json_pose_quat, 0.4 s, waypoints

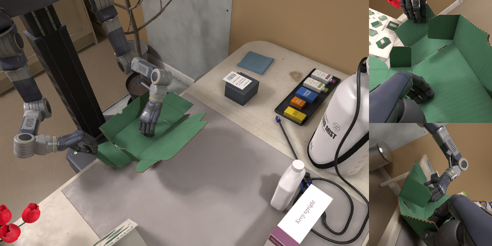R 464 -204 825, 49 31 -82, -5 94 33, 0, tips 15 40 124, 19 53 125, 4 52 124, -13 50 122, -28 50 109. L 508 49 767, 0 0 -100, -21 98 0, 47, tips 15 -16 124, 21 -78 125, 4 -78 125, -12 -79 122, -28 -80 109. Base. Camera 1198 -370 1719, -48 43 -76, 72 69 -6
{"right": {"position": [0.464, -0.204, 0.825], "rotation": [0.252, 0.016, 0.953, 0.168], "gripper": 0.000, "thumb": [0.015, 0.040, 0.124], "index": [0.019, 0.053, 0.125], "middle": [0.004, 0.052, 0.124], "ring": [-0.013, 0.050, 0.122], "little": [-0.028, 0.050, 0.109]}, "left": {"position": [0.508, 0.049, 0.767], "rotation": [0.001, -0.107, 0.994, 0.002], "gripper": 0.047, "thumb": [0.015, -0.016, 0.124], "index": [0.021, -0.078, 0.125], "middle": [0.004, -0.078, 0.125], "ring": [-0.012, -0.079, 0.122], "little": [-0.028, -0.080, 0.109]}, "base": [0.000, 0.000, 0.000]}

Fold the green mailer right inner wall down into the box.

{"right": {"position": [0.463, -0.159, 0.860], "rotation": [0.259, -0.014, 0.965, 0.042], "thumb": [0.020, 0.075, 0.105], "index": [0.020, 0.032, 0.115], "middle": [0.005, 0.043, 0.120], "ring": [-0.011, 0.043, 0.119]}, "left": {"position": [0.506, 0.049, 0.759], "rotation": [-0.002, -0.108, 0.994, 0.010], "gripper": 0.048, "index": [0.020, -0.081, 0.126], "middle": [0.004, -0.080, 0.126]}}
